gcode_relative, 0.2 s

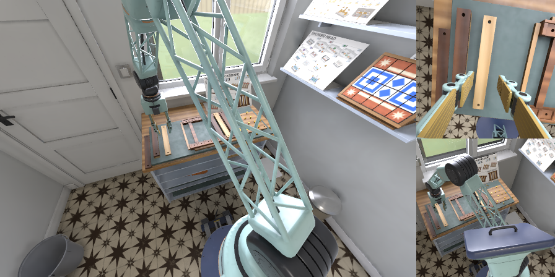R 758 253 125, 0 -1 -100, 0 -100 1, 56. Camera 55 186 748, 64 -21 -74, -32 -95 0

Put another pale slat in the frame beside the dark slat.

G91 G1 X-0.7 Y6.4 Z-0.3
